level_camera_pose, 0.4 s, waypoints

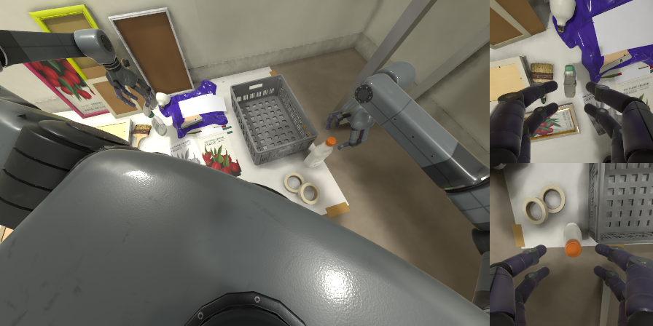R 397 581 383, 0 100 0, -30 0 95, 84, tips 22 -52 176, 22 51 176, -22 51 176, -22 -51 176. L -517 619 609, 0 100 0, 100 0 0, 48, tips 22 34 176, 22 -33 176, -22 -33 176, -22 34 176. Camera 879, 0 92 40, 100 0 0
R599645346500600500470500595084t500500500i500500500m500500500r500500500 L371655402500600500600500500048t500500500i500500500m500500500r500500500

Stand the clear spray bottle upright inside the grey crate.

L370667403500600500600500502028t500488500i500513500m500513500r500488500
